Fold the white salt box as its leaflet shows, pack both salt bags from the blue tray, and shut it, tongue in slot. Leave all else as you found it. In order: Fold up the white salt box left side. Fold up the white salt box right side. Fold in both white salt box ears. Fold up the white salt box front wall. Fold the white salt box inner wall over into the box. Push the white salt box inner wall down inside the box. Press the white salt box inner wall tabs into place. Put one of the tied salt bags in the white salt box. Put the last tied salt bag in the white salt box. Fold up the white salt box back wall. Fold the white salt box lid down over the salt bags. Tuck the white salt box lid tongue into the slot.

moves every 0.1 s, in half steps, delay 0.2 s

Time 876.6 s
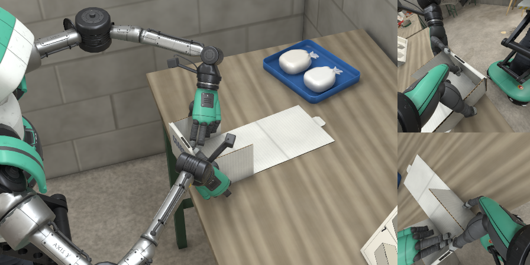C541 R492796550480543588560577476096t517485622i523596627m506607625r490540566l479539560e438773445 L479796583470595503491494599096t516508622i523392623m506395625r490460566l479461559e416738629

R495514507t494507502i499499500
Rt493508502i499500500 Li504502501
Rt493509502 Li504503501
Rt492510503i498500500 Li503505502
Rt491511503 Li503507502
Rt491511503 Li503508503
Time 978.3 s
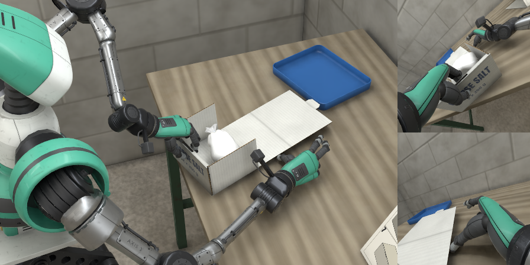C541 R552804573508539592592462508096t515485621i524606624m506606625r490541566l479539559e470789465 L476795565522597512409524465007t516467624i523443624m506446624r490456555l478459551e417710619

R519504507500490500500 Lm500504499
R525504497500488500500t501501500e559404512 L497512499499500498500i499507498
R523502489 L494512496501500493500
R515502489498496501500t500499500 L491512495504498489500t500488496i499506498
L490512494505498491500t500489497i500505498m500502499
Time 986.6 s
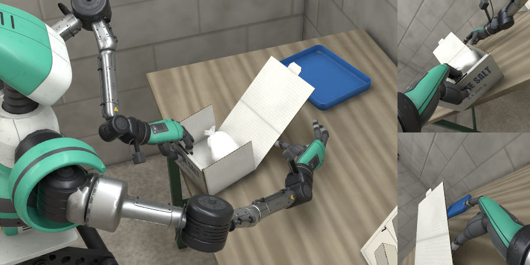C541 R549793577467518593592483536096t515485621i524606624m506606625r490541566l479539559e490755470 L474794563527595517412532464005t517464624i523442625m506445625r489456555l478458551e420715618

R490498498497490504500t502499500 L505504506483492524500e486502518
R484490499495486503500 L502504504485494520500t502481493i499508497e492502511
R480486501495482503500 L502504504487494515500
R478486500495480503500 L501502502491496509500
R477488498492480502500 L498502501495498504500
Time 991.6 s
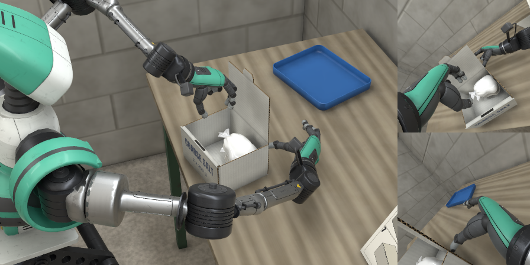C541 R542790573450528582584494554096t515486621i524606624m506606625r490541566l479539559e492744468 L498758566513599506410514459050t515486624i524421625m506421625r490459565l478461559e413703618

hold
hold
hold
hold
hold
hold
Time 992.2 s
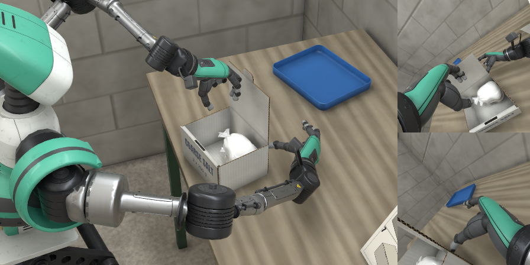C541 R542790573450528582584494554096t515486621i524606624m506606625r490541566l479539559e492744468 L500753567515599507411517458050t515485624i524421625m506421625r490460566l478461560e413701616

R498498501
hold
hold
hold
hold
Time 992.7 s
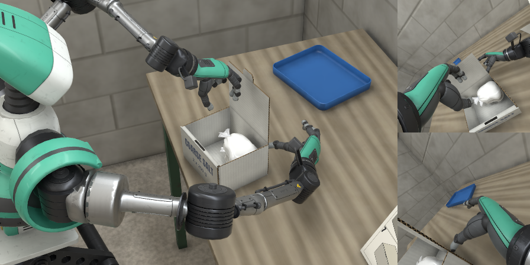C541 R542790573450528582584494554096t515486621i524606624m506606625r490541566l479539559e492744468 L500753567515599507411517458050t515485624i524421625m506421625r490460566l478461560e413701616

hold
hold
hold
L503486501499498498500
L507470505499496498500
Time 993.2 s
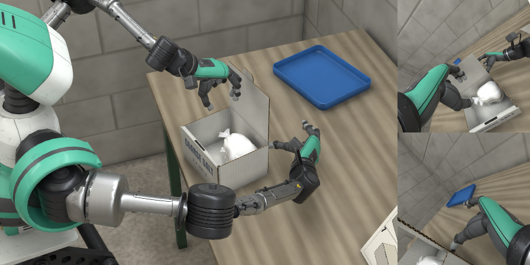C541 R542790573450528582584494554096t515486621i524606624m506606625r490541566l479539559e492744468 L500753567515599507411517458050t515485624i524421625m506421625r490460566l478461560e413701616

L511450513500492500500
L517436521500490500500
L529438528500492500500
L545452534500494500500e507492483
Rt500498499 L558472537e516500481
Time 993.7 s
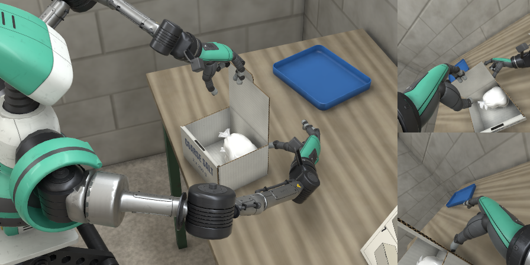C541 R542790573450528582584494554096t515486621i524606624m506606625r490541566l479539559e492744468 L504742570516598508414517453050t515485624i524421625m506421625r490460566l478461560e413699615

L560492538502498499500
L547518529
L527538516
L511548504499500498500
L496550495
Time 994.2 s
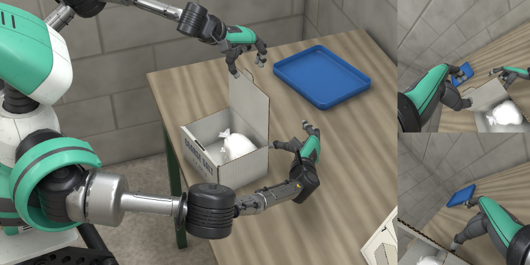C541 R542790573450528582584494554096t515486621i524606624m506606625r490541566l479539559e492744468 L517740579515599509415517450050t515485624i524421625m506421625r490460566l478461560e417701611

R501500502 L477542484497500504500e497504508
R503500505497498499500 L461528474495500509500
R502498508496498497500 L443514465492500515500
R502496513498498496500 L430512460488500521500
R502494519503500496500t500502502 L429518463484500527500
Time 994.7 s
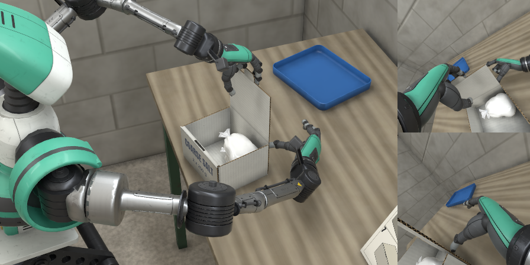C541 R543790574449529581584494554096t515485620i524606624m506606625r490541566l479539559e492744469 L512750575511599506414512450050t515485624i524421625m506421625r490460566l478461560e418704613

R500492527508500498500t500503503 L436530464481500534500e499508507
R491490537510500497500 L445544469479500539500e508518503
R481490544508498498500 L454554473478500542500e517534503
R478494546506498499500 L467566482477500540500i499500500e521544503
R480496541504500500500 L481570493479500535500e519542502
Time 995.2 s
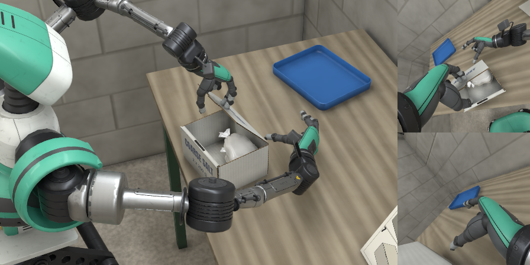C541 R542788581449526582583489555096t515488623i524606624m506606625r490541566l479539559e492746474 L494758565482598489416479451050t515485624i524421625m506420625r490460566l478461560e417705615

R484500527504498500500 L498564501488500521500m500500501
R493500514504498498500 L515552508
R501500506504498498500 L521540512505500491500i501499500
R504500503504498498500 L521528512511500481500
R503498501504498498500 L516518510511500481500
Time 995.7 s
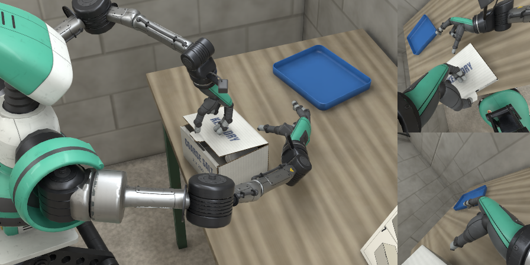C541 R538788589448523582582486556096t515488623i524606624m506606625r490541566l479539559e492748479 L492775564463590478422457454049t515485624i523422625m506421626r490460566l478461560e422716615

R501498502 L509510505508500485500m500499500
Li500498501
L502502499501500497500
hold
hold
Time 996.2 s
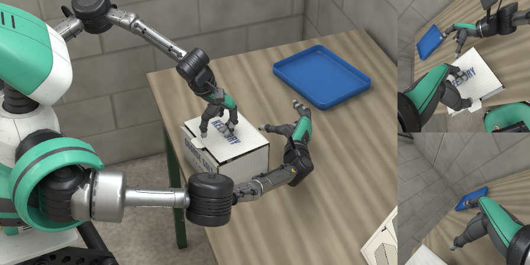C541 R539788589447522582581484557096t515488623i524606624m506606625r490541566l479539559e492750481 L495778566475596485417471452050t515485624i524421626m506421626r490460566l478461560e421716616

hold
L494500496504500494500
L488498493508500485500
L481496487512500479500i500499499
R499498498 L478496486513500476500
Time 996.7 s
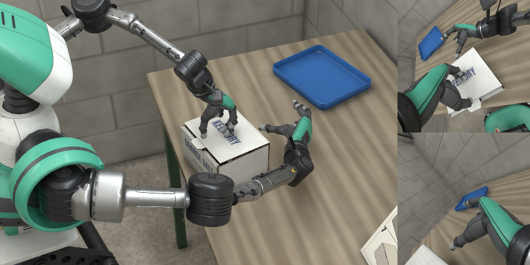C541 R539788589447522582581484556096t515488623i524606624m506606625r490541566l479539559e492750481 L495779566479597487416475451050t515485624i524420626m506421626r490460566l478461560e421716617

L481502489512500479500
L487506491511500481500i500501500e496482495
L493508495509500487500
L498506496506500490500t500501501
R498500501 L504506503504500494500
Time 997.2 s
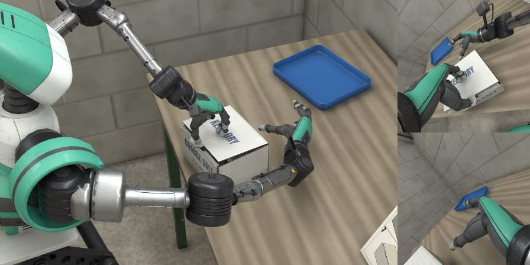C541 R539788589447522582581484556096t515488623i524606624m506606625r490541566l479539559e492749481 L491779563498600498414498450050t515485624i524420625m506420626r490460566l478461560e418711617

L511502508
R498498501 L513500509
R498498501 L515500508
L515502508
L513502509t501499499
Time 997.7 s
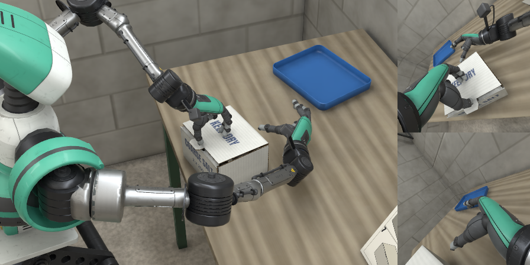C541 R538788589447522582581484556096t515488623i524606624m506606625r490541566l479539559e492749481 L493780565502600500414502450051t515487625i524421625m506420626r490460566l478461560e419711617

L507500505
L503500501
L502500499t500499500
hold
R500498500
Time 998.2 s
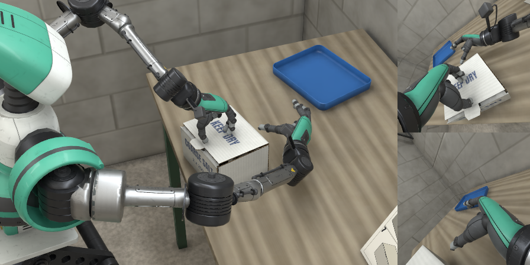C541 R538787589447522582581484556096t515488623i524606624m506606625r490541566l479539559e492749481 L496780566502600500414502450051t515486624i524421625m506420626r490460566l478461560e419712617

hold
hold
R496500497498500501500 L500496500498500505500
R492500493495502503500 L500492500494500512500
R490498489493506503500 L498488501489500519500t500499501
